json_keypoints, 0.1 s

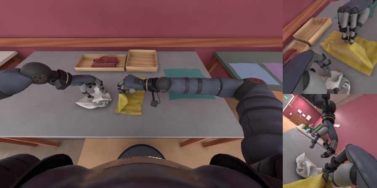R 427 105 119, 12 65 -75, 13 74 66, 0, tips 14 40 125, 24 49 125, 6 51 126, -10 43 56, -22 42 51. L 417 236 119, -11 -18 -98, -81 59 -2, 44, tips 15 -17 124, 23 -77 125, 7 -77 125, -10 -40 66, -21 -39 59. Base. Head 0 54. Camera 123 0 519, 58 0 -81, 0 -100 0
{"right": {"points": [413.6, 27.1, 208.5, 426.2, 97.9, 112.0, 428.8, 112.7, 125.3], "thumb": [14.1, 39.7, 125.2], "index": [24.0, 49.5, 125.5], "middle": [6.2, 51.2, 125.6], "ring": [-10.0, 42.6, 55.9], "little": [-21.9, 41.7, 50.9]}, "left": {"points": [429.3, 256.9, 236.2, 390.5, 254.7, 118.2, 442.7, 216.8, 119.4], "thumb": [14.7, -17.1, 124.5], "index": [23.4, -76.6, 125.4], "middle": [6.6, -76.5, 125.2], "ring": [-9.9, -39.9, 65.9], "little": [-21.1, -38.7, 59.3]}, "base": [0.0, 0.0, 0.000], "head": [-0.001, 0.950]}

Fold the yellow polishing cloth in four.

{"right": {"points": [414.2, 21.9, 208.9, 425.1, 86.3, 107.7, 427.9, 102.3, 120.3], "thumb": [16.3, 53.6, 120.6], "index": [22.4, 44.6, 123.7], "middle": [5.8, 46.3, 123.2], "ring": [-10.1, 42.9, 55.9], "little": [-21.5, 41.7, 50.7]}, "left": {"points": [429.3, 257.0, 236.2, 390.4, 254.8, 118.2, 442.7, 216.9, 119.4], "thumb": [14.8, -16.9, 124.5], "index": [23.4, -76.7, 125.3], "middle": [6.5, -76.3, 125.1], "ring": [-9.9, -40.0, 65.8], "little": [-20.6, -38.7, 59.0]}, "base": [0.1, 0.0, 0.000]}
